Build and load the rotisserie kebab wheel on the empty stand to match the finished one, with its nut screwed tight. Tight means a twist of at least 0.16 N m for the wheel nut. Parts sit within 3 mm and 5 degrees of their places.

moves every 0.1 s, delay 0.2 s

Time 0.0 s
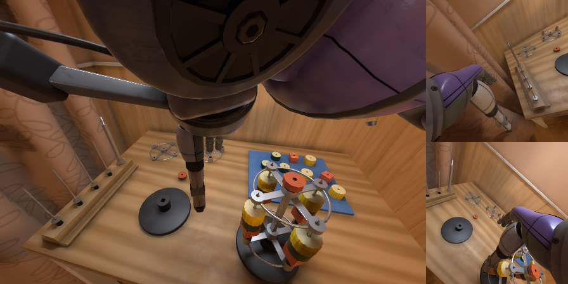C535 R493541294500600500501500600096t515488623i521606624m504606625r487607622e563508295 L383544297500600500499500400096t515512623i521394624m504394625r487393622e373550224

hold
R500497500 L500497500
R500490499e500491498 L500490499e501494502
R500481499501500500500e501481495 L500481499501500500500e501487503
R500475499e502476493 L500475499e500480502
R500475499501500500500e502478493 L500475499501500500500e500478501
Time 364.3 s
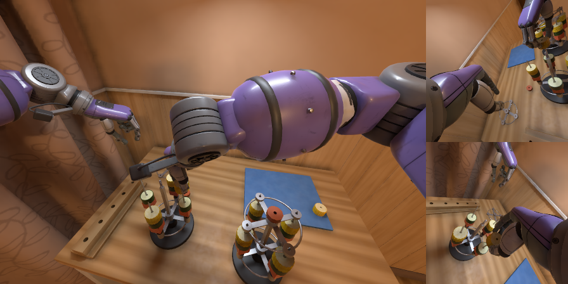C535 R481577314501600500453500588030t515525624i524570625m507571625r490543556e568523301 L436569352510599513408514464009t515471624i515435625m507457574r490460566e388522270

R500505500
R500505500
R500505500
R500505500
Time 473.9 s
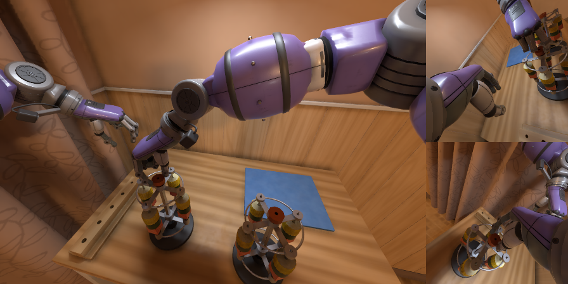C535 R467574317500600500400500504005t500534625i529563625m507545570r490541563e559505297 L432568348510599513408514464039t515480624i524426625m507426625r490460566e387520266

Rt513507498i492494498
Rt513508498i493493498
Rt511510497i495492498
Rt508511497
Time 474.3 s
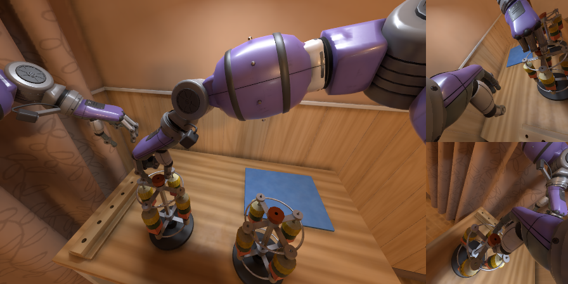C535 R467574317500600500400500504013t509528625i520568626m507545570r490541563e559506297 L432568348510599513408514464039t515480624i524426625m507426625r490460566e387520266

Rt503499499i498503500
Rt502496500i499506500
Rt500496500
Rt493498500i506502500
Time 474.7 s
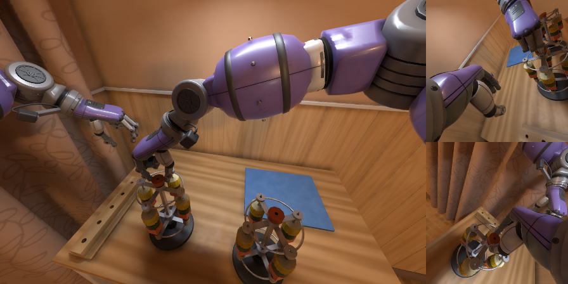C535 R467574317500600500400500504016t515526625i515570626m507545570r490541563e559506297 L432568348510599513408514464039t515480624i524426625m507426625r490460566e387520266

Rt485503500i514497500
Rt482508500i517493500
Rt487510499i512491499
Rt496510499i503491499
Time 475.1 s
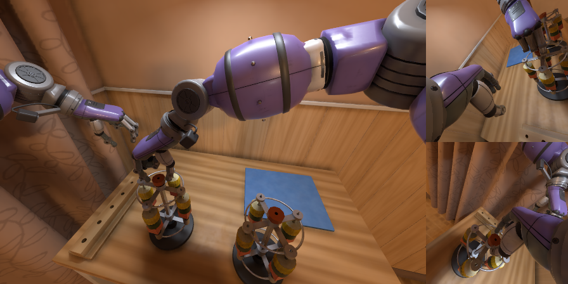C535 R467574317500600500400500504018t505524625i525572626m507545570r490541563e559505297 L432568348510599513408514464039t515480624i524426625m507426625r490460566e387520266

Rt505510500i497490499
Rt508510500i494490498
Rt509506501i495493499
R500501500t509505500i495494498
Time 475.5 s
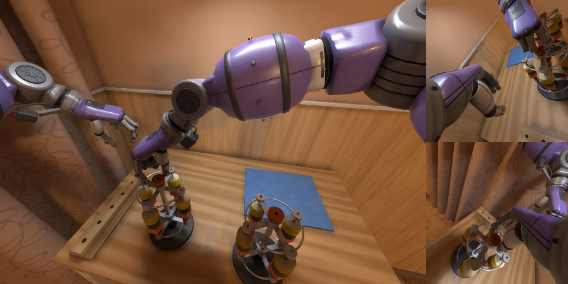C535 R467574317500600500400500504003t498534625i532562625m507545570r490541563e559505297 L432568348510599513408514464039t515480624i524426625m507426625r490460566e387520266

Rt510505500i494494498
Rt511505499i493495498
Rt512505498i492495497
Rt513506498i492494497
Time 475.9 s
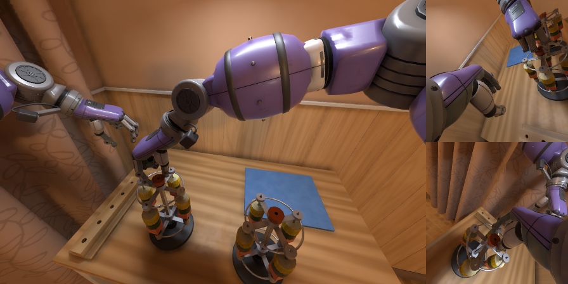C535 R467574317500600500400500504006t501532625i528564626m507545570r490541563e559506297 L432568348510599513408514464039t515480624i524426625m507426625r490460566e387520266

Rt513508498i493493498
Rt512510497i494492498
hold
Rt505500499i497501500
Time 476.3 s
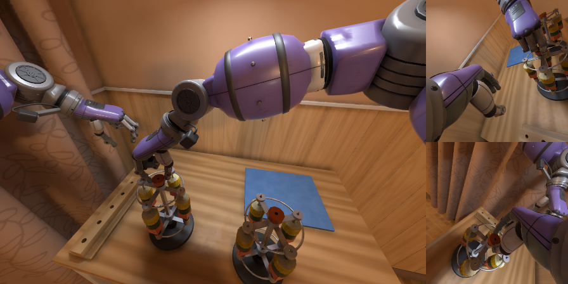C535 R467574317500600500400500504014t511527625i519568626m507545570r490541563e559506297 L432568348510599513408514464039t515480624i524426625m507426625r490460566e387520266

Rt502497500i498505500
Rt501496500
Rt496498500i503503500
Rt488501500i511499500
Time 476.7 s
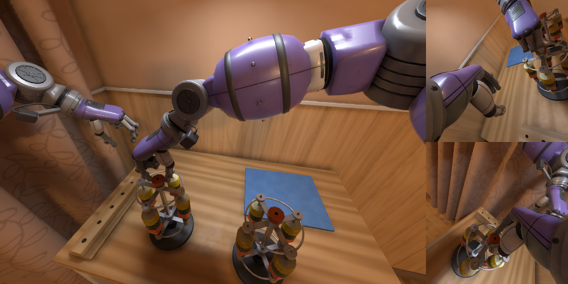C535 R467575317500600500400500504018t516525625i514571625m507545570r490541563e559506297 L432568348510599513408514464039t515480624i524426625m507426625r490460566e387520266

Rt482506500i516495500
Rt484509499i515492500
Rt493509499i508492499
Rt502510500i499491499
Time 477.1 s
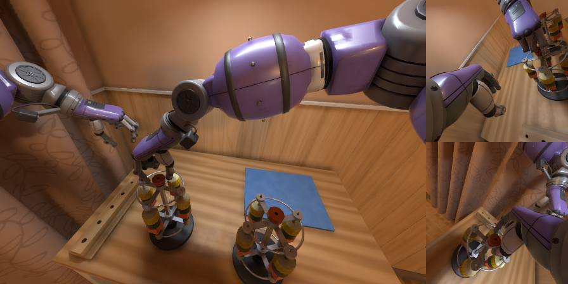C535 R467575317500600500400500504016t501526625i528570626m507545570r490541563e559506297 L432568348510599513408514464039t515480624i524426625m507426625r490460566e387520266

Rt507511500i494490498
Rt509507501
Rt509506500i495493498
Rt510505500i495494498
